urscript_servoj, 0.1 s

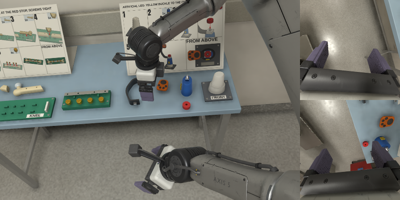R joints -27 -2 -36 104 -17 -83 45, 152 -12 1002, 0 0 -100, -19 -98 0, 94. L joints -33 42 -35 101 -28 -18 51, 161 258 964, 54 -29 -79, -47 -89 0, 94. Torso joints 729. Camera 115 536 1637, 5 -61 -79, -100 3 -8
servoj([-0.4684, -0.0389, -0.6319, 1.8176, -0.3025, -1.4557, 0.7907]) # right
rq_move(0) # right
servoj([-0.5828, 0.7274, -0.6154, 1.7686, -0.4881, -0.3101, 0.8902]) # left
rq_move(0) # left
set_torso([0.729])

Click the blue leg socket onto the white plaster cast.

servoj([-0.4830, -0.0728, -0.6593, 1.7694, -0.3470, -1.4241, 0.8294]) # right
servoj([-0.5788, 0.7269, -0.6177, 1.7694, -0.4848, -0.3150, 0.8889]) # left
